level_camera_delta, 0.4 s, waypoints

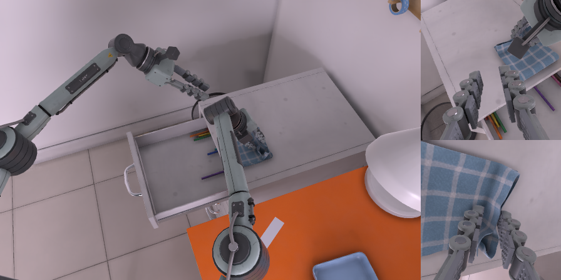R 130 814 507, 46 87 19, 80 -50 33, 20. L -31 680 592, 78 63 -4, -4 -1 -100, 24. Camera 962, -1 85 53, 100 1 0

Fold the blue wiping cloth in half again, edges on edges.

R510481504500500500520 L500500500
